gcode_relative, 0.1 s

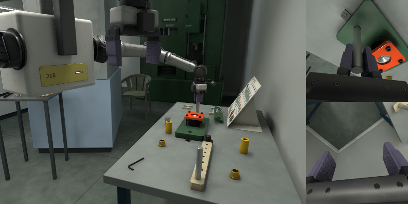R 504 -126 1258, 0 0 -100, 30 95 0, 94. L 371 703 971, -1 0 -100, 69 -72 -1, 20. Base. Camera 791 -517 1288, -50 82 -26, 85 52 1

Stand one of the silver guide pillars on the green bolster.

T2 G91 G1 X-0.3 Y-0.1 Z-1.2 A-0.5 B-0.4 C0.1 S0.0
